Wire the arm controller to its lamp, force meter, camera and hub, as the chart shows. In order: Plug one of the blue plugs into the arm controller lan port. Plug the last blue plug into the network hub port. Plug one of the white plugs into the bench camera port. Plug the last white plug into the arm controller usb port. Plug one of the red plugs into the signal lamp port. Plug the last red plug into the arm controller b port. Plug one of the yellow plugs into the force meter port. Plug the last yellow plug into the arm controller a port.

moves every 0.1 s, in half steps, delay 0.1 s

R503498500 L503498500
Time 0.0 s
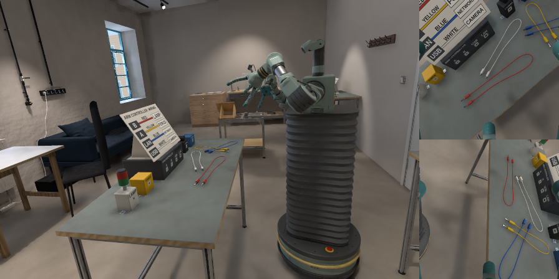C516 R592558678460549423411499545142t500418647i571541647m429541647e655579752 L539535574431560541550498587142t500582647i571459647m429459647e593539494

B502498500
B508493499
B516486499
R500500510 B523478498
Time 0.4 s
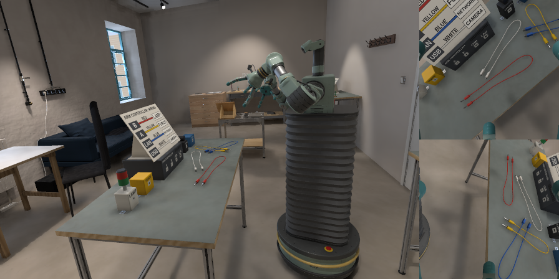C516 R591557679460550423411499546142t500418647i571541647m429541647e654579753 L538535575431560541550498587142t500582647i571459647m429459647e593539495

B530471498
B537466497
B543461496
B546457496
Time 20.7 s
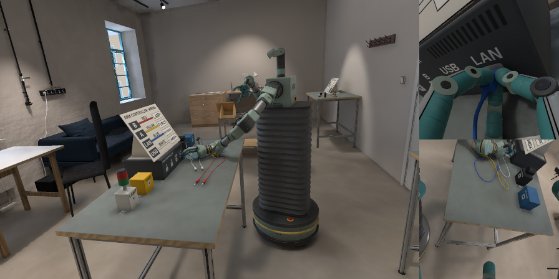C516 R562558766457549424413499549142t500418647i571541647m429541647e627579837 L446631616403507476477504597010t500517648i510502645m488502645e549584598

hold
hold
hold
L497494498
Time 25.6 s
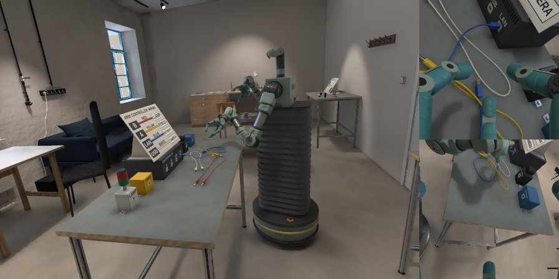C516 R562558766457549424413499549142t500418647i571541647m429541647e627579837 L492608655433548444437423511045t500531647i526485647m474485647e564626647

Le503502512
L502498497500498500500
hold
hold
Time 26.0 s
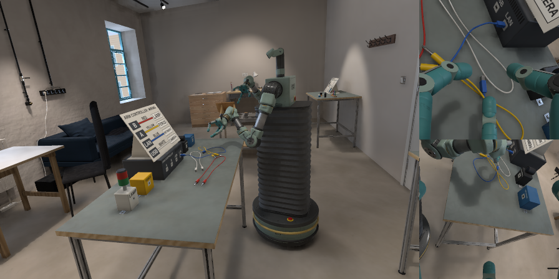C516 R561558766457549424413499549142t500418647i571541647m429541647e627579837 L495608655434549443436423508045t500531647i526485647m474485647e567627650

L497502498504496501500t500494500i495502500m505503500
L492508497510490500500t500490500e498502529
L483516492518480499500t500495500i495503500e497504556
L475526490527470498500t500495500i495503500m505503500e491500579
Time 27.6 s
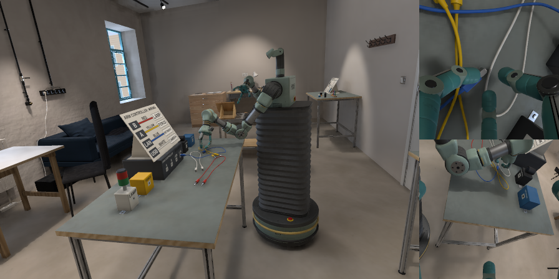C516 R561558766457549424413499549142t500418647i571541647m429541647e627579837 L477629650478587456459451423024t500520647i517490646m483490646e549615680

hold
hold
hold
L501506498
L501514496
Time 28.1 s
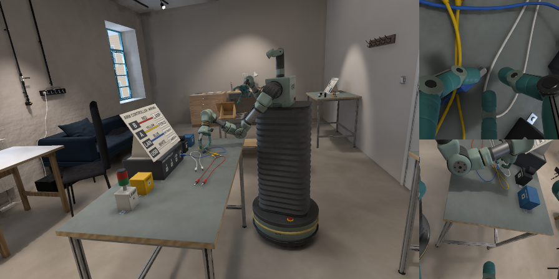C516 R562558766457549424413499549142t500418647i571541647m429541647e627579837 L476630650479588457461453421024t500520647i517490646m483490646e548614681

L501528496
L501536496
L500534500
L502528501
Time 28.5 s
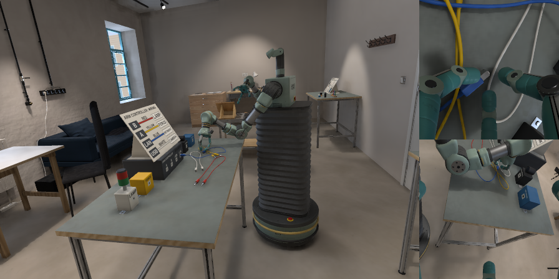C516 R561558766457549424413499549142t500418647i571541647m429541647e627579837 L476634649479588457461453421024t500520647i517490646m483490646e550616679

L502518504
L505512504
hold
hold
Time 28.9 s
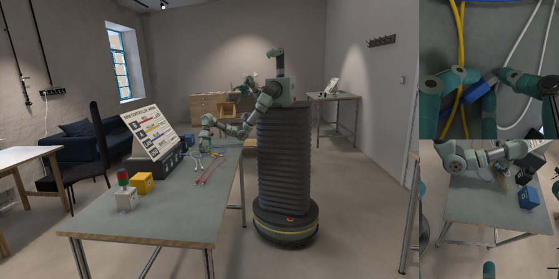C516 R561558766457549424413499549142t500418647i571541647m429541647e627579837 L476638650479588457461452421024t500520647i518490646m483490646e551618677

hold
Li500498501m500498501
hold
Li500497501
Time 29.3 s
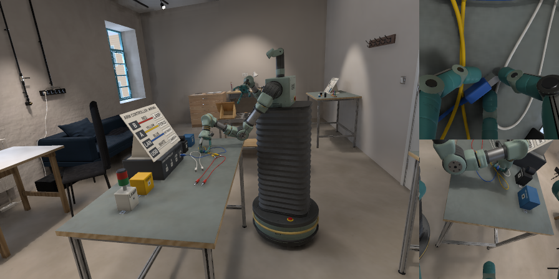C516 R562558766457549424413499549142t500418647i571541647m429541647e627579837 L476638650479588457461452421024t500521647i518491646m482491646e551618677

hold
L502504501i501496501m499497501
L503504502
hold
Li501495501m499496501
hold
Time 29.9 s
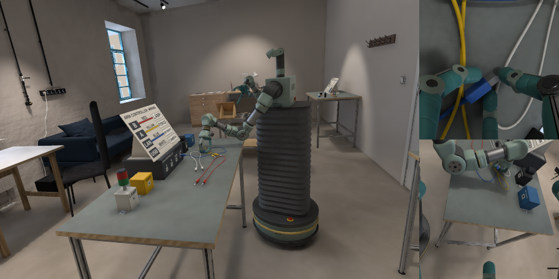C516 R562558766457549424413499549142t500418647i571541647m429541647e627579837 L476638650479588457461452421024t500521647i517492646m483492646e551618677

Li501494501m499495501
hold
Li497500500m503500500
Li484508493m516508493
hold
Lm512506494
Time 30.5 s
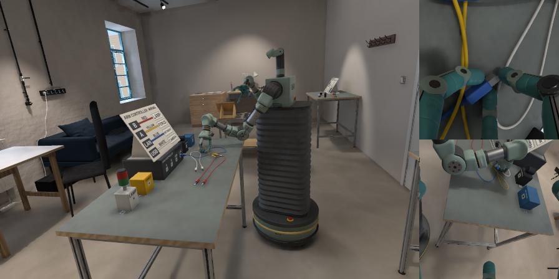C516 R561558766457549424413499549142t500418647i571541647m429541647e627579837 L476639650479588457461453421016t500521647i512495645m488494645e552618678

Li490502496m510503496
Lt500498499
Lm510502496
hold
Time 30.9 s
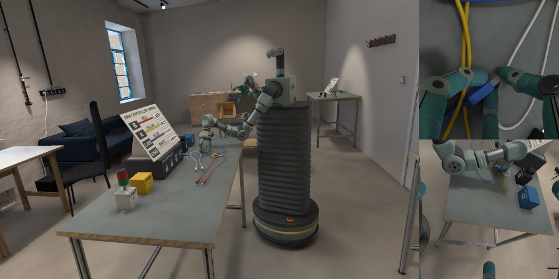C516 R561558766457549424413499549142t500418647i571541647m429541647e627579837 L476639650479588457461453421015t500522647i512496645m488496645e552618678

hold
hold
L501492498
L500486497
L499476494
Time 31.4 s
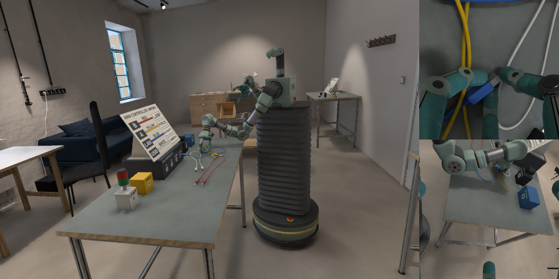C516 R561558766457549424413499549142t500418647i571541647m429541647e627579837 L476639650479588457461453421015t500522647i512496645m488496645e552618678

L499468494499502502500
L500458497495506506500
L500452500491510511500
L502448507484518518500
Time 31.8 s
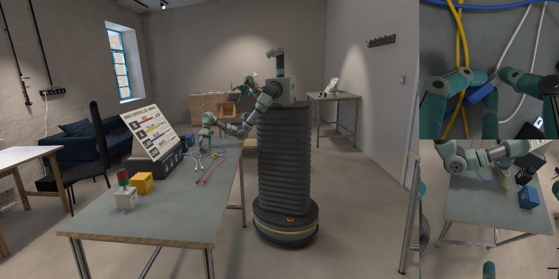C516 R561558766457549424413499549142t500418647i571541647m429541647e627579837 L476633650477587457460451422015t500522647i512496645m489496645e551617678

L506448512479524524500
L506448518475528529500
L508450522473532532500
L509452525471534533500
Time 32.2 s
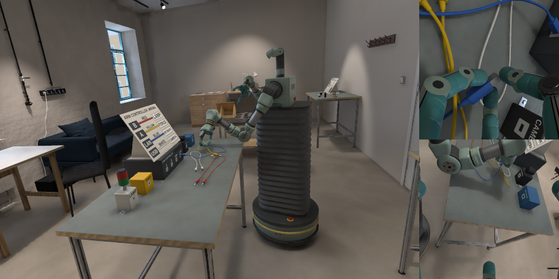C516 R562558766457549424413499549142t500418647i571541647m429541647e627579837 L476625652459577451459437435015t500522647i512496645m489495645e555620675

L509452525468536534500
L509452525470536535500
L507452526470536535500
L509452525470534535500e521504395
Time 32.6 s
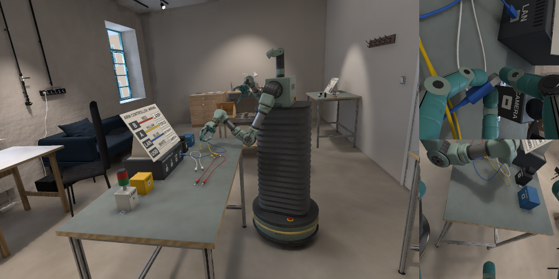C516 R562558766457549424413499549142t500418647i571541647m429541647e627579837 L476616656435558450462419456015t500522647i512496645m489495645e562626663

L507452523470534535500
L507454523471536533500
L506456522470536532500
L507458521472532529500
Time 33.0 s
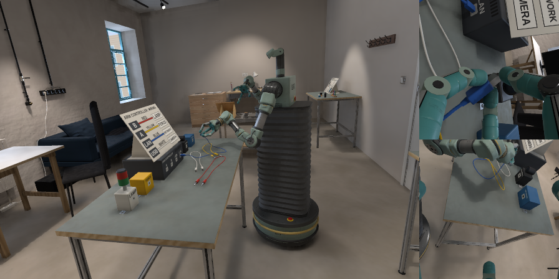C516 R561558766457549424413499549142t500418647i571541647m429541647e627579837 L477608661417535457473406477015t500522647i512496645m489495645e566626645

L506462518476528527500
L505470514484522520500
L504480508489516514500
L502488504494508508500
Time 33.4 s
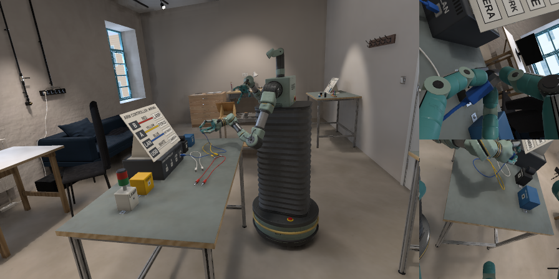C516 R561558766457549424413499549142t500418647i571541647m429541647e627579837 L477602664407517467485401493015t500522647i512496645m489495645e566622630

L503494502
hold
hold
hold
L501494511500508500500
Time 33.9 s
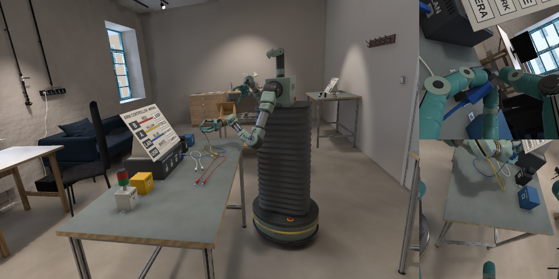C516 R561558766457549424413499549142t500418647i571541647m429541647e627579837 L477601665406514469487401496015t500522647i512496645m489495645e566621627

L502492530500516497500
L500488561499530494500
L501484590500542490500
L502480611500554490500
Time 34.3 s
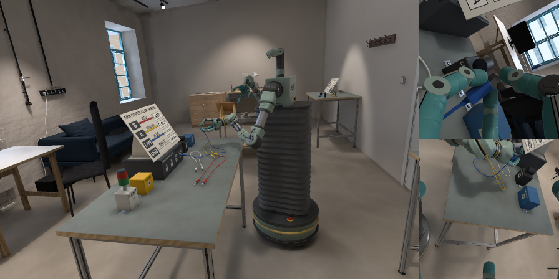C516 R561558766457549424413499549142t500418647i571541647m429541647e627579837 L477600671404516479484401497015t500522647i512496645m489495645e564620626

L502478624500560487500
L504482628500562487500
L503486629500562484500
L505498626498558483500
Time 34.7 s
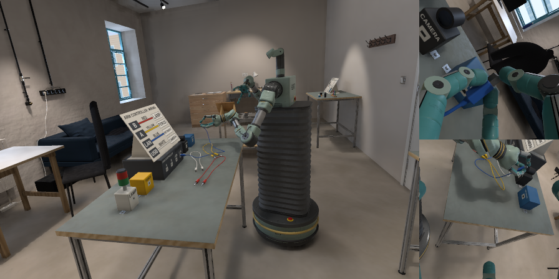C516 R561558766457549424413499549142t500418647i571541647m429541647e627579837 L477598692403523511478403504015t500522647i512496645m489495645e557615626

L505510621495554481500
L508522616492550478500
L508530613489548479500
L509534611487546477500
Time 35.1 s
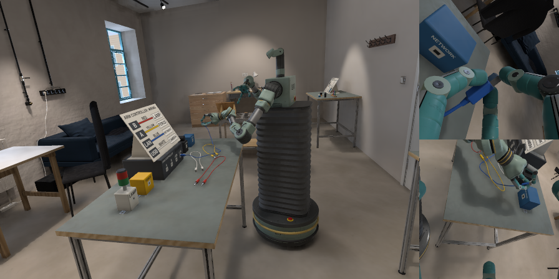C516 R561558766457549424413499549142t500418647i571541647m429541647e627579837 L479600713414534538470406515015t500522647i512496645m489495645e547609628

L509538606489542476500
L511542587487534475500
L510548561485526470500
L512554527480512467500
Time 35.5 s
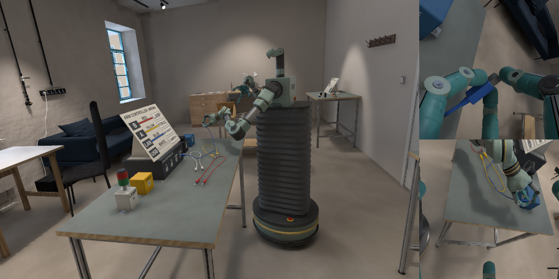C516 R561558766457549424413499549142t500418647i571541647m429541647e627579837 L480608731430548553462412530015t500522647i512496645m489495645e539604635

L512558494476502463500
L512564471472492461500e482486519
L512566459472488461500e485490519
L512568456472486461500
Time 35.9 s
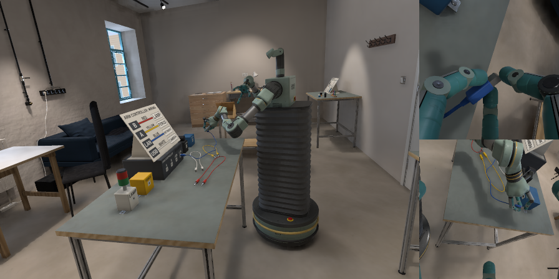C516 R561558766457549424413499549142t500418647i571541647m429541647e627579837 L482619730443568545446427541015t500522647i512496645m489495645e534601639

L511566457471486462500
L508562463475488467500
L508552471480490474500
L506544479488494483500
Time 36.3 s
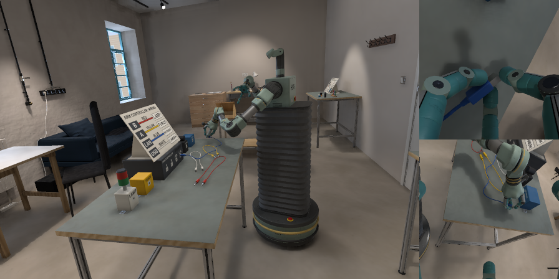C516 R561558766457549424413499549142t500418647i571541647m429541647e627579837 L484631723455584530429447547015t500522647i512496645m489495645e532599641

L504534488493496489500
L504528495
L502524497
L501518498
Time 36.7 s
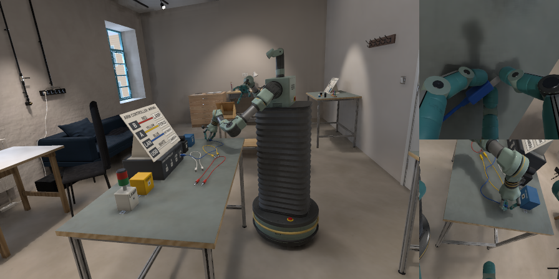C516 R561558766457549424413499549142t500418647i571541647m429541647e627579837 L485637721460588525425453547015t500522647i512496645m489495645e532600642

L501512498
hold
hold
hold
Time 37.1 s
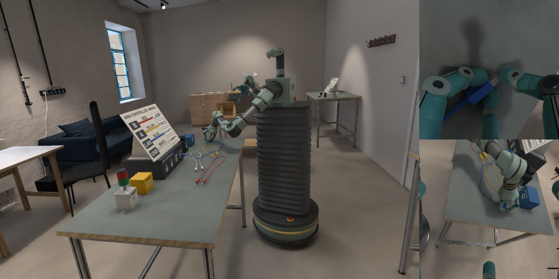C516 R561558766457549424413499549142t500418647i571541647m429541647e627579837 L485639721460588525425453547015t500522647i512496645m489496645e533601642

hold
Li491501496m508502496
Lt500499500i496501499m504501499
Lt500501500i501500500m499500500
Lt500502500i502499500m498499500
Lt500503500i503498500m497498500
Lt500504500i503497500m496497500
Li508493501m492493501
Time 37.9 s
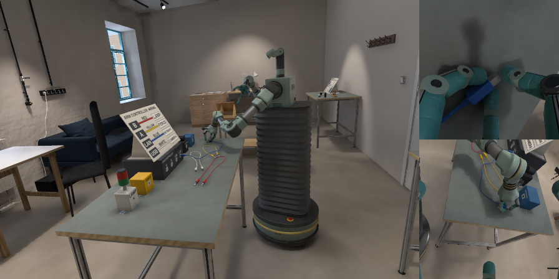C516 R561558766457549424413499549142t500418647i571541647m429541647e627579837 L485639721460588525425453547019t500524647i514496644m487496644e533601642

Lt500500499i509491502m490491502
Lt500499500i510490503m489490503
Li509490503m490490503
Lt500499500i508490503m491491503
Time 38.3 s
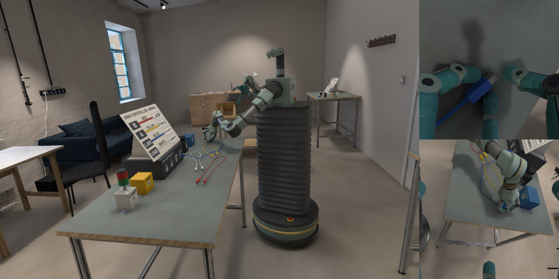C516 R562558766457549424413499549142t500418647i571541647m429541647e627579837 L484639721460588525425453547030t500526647i520491645m480491645e533601642

L502502497m492491503
L502502497i507491503
L505498497500500500500m493492504
L507492495500500503500i506492503
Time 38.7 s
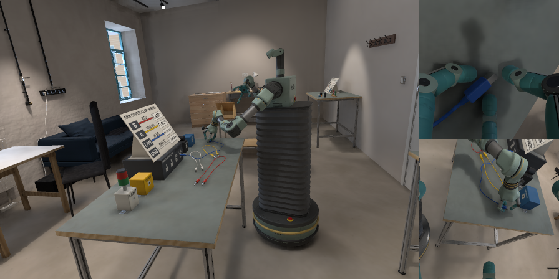C516 R562558766457549424413499549142t500418647i571541647m429541647e627579837 L484638721460588525425453547035t500525647i522488645m477487645e533600642

L515488491505500509500m495493503
L523484487511500519500i504495502m497495502
L532482482516500528500i502498501e541526451
L540478478521500534500i499501500m501500500e554532441
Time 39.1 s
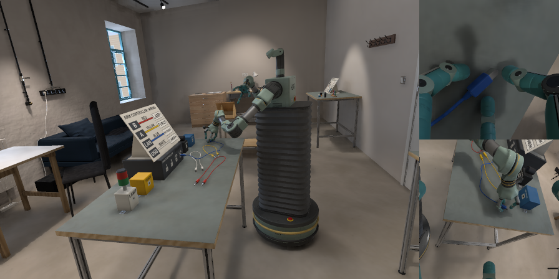C516 R561558766457549424413499549142t500418647i571541647m429541647e627579837 L486636720455585528428447545044t500525647i527481648m473482649e534601639

L543476475523500539500i495505499m504505499
L544476476525500540500i495506498m505506498
L539480480521500534500
L531484483517500526500i498503499
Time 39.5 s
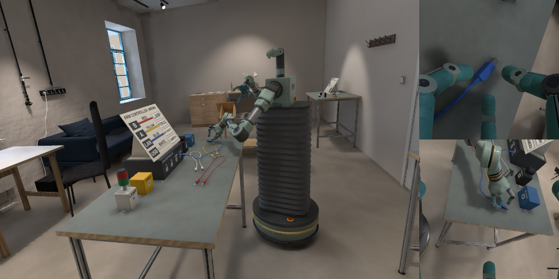C516 R562558766457549424413499549142t500418647i571541647m429541647e627579837 L492632717438569538442427537037t500525647i523486647m477486647e543606628

L519488489510500516500
hold
hold
hold
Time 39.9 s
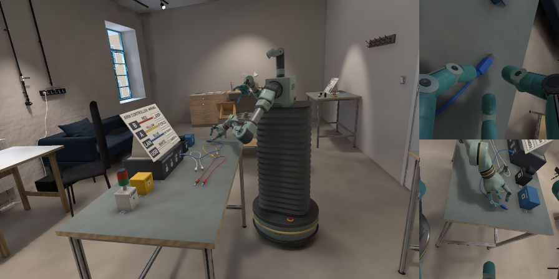C516 R561558766457549424413499549142t500418647i571541647m429541647e627579837 L495631715432560542449420532035t500525647i522487646m478487647e549608623

L496504502500498503500t500498500i498501500m503502500
L489512507t500495500i496502500m505503500
L479522514502496504500
L471530518502496504500t500499500i499501500m502501500
L471532518t500493498i491505497m509505496
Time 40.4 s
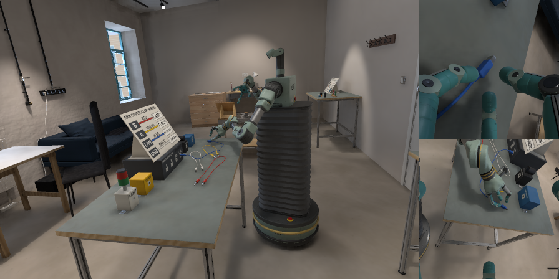C516 R561558766457549424413499549142t500418647i571541647m429541647e627579837 L493632716431559541449420531027t500521647i519489647m481489647e550609624

L477530513500498503500t500499500i498501500m501501500
L487522507502498501500t500495498i494503497m506504497
L495514503t500502501i502499501m497498501
L498506499
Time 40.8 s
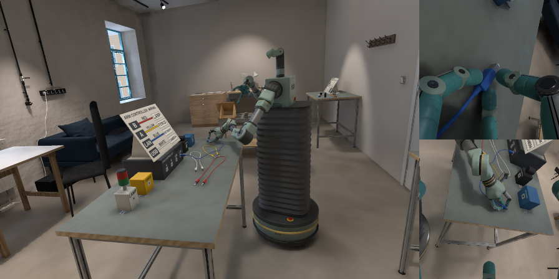C516 R561558766457549424413499549142t500418647i571541647m429541647e627579837 L489638719430558541450419530018t500518646i515491645m486492646e550611627

Li503498502
Lm497497502
Li503497502m496497502
hold
Li504496503m496496503
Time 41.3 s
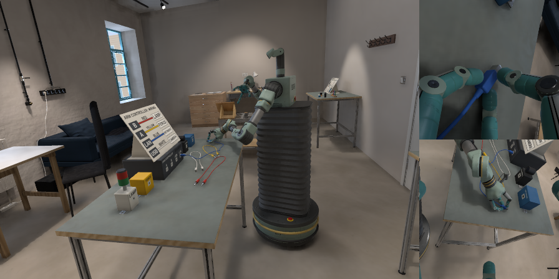C516 R562558766457549424413499549142t500418647i571541647m429541647e627579837 L489639719429558541450418529019t500519647i515492645m485492645e550611627

L501504498t500495500i498500502m502500502
L501506498i497500501
L501508498t500495500i496501500m504501500
Lt500495500i495501500m505501500
Lt500495500i497499500m503499500
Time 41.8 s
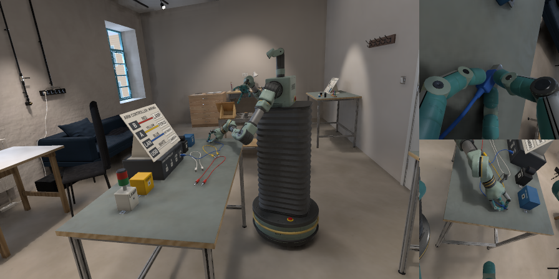C516 R562558766457549424413499549142t500418647i571541647m429541647e627579837 L489639719429558541450418529012t500514647i513495646m487495646e550611627

Lt500499500i499498500m502498500
Lt500488493i484506490m516506490
Lt500477485i471514478m529514478
Lt500470478i464518467m537518467
Lt500472480
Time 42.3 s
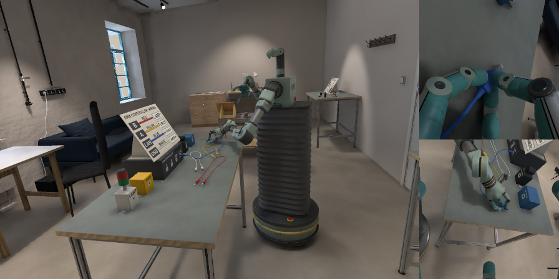C516 R561558766457549424413499549142t500418647i571541647m429541647e627579837 L488639719429558541450418529007t500511646i511496645m489497645e550611627

Lt500490493m535517468
Lt500514501i471514477m528514478
Lt500516501
Lt500517500i471509479m529509479
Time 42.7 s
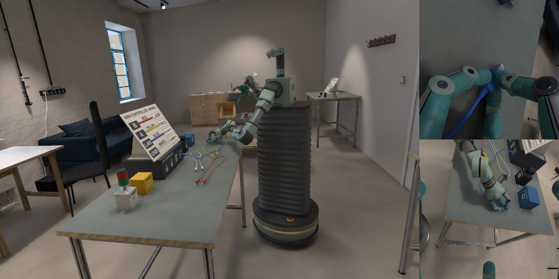C516 R561558766457549424413499549142t500418647i571541647m429541647e627579837 L489640719429558541450418529010t500517645i511502644m489502644e550611627

Lt500509501i472504481m529504481
Lt500497501
hold
hold
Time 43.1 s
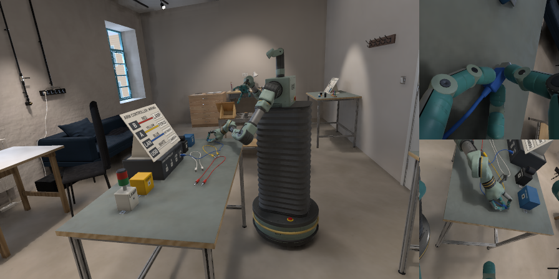C516 R561558766457549424413499549142t500418647i571541647m429541647e627579837 L489640719429558541450419529017t500526646i510505643m489505643e550611627

Lt500488498
Lt500480495
Lt500479494
Lt500477492i475505484m525505484
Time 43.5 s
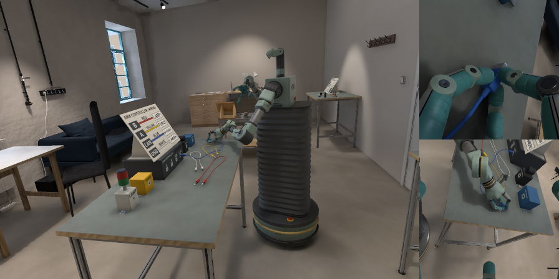C516 R561558766457549424413499549142t500418647i571541647m429541647e627579837 L489640719429558541450419529011t500518647i511502644m489503644e550611627

Lt500477489i475507483
Lt500479487i475509482m525509482
hold
hold
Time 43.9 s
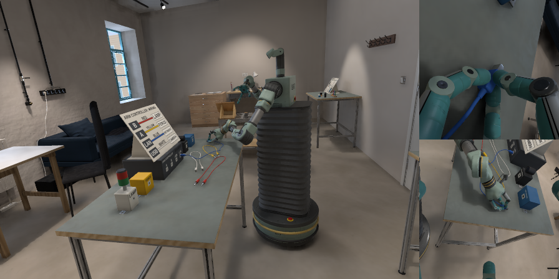C516 R562558766457549424413499549142t500418647i571541647m429541647e627579837 L489639719429558541450418529007t500513646i511499645m489499645e550611627

L503496500
L503490500
L501480498499500502500
L501466498498500503500
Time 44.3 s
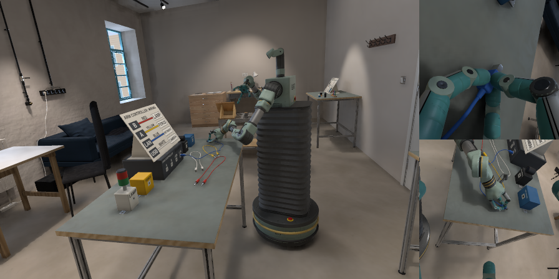C516 R561558766457549424413499549142t500418647i571541647m429541647e627579837 L489639719429558541450418529005t500510644i511499645m489499645e550611627

L498456496492498507500
L496454492486496512500
L493458489477494520500
L490466487466490527500
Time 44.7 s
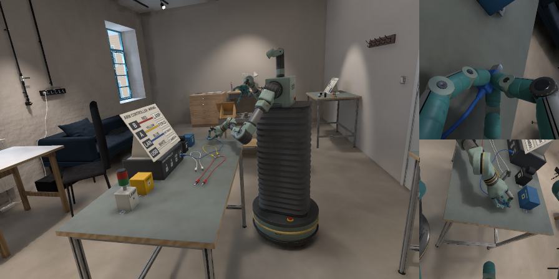C516 R561558766457549424413499549142t500418647i571541647m429541647e627579837 L488633718426557537453418533005t500510644i511499645m489499645e548610628

L487472485458488534500
L485478480452488536500
L483482479446486536500
L483482479443486534500
